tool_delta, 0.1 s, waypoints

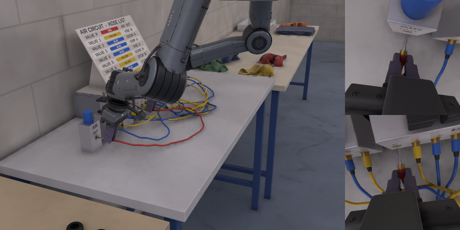R -110 566 1453, -31 94 14, 42 0 91, 13. L -236 566 1181, -30 94 14, 42 0 91, 13. Base. Camera 625, -1 38 92, 100 3 0

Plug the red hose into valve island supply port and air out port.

R509499503500499500487 L509500503500500499487 B500500500
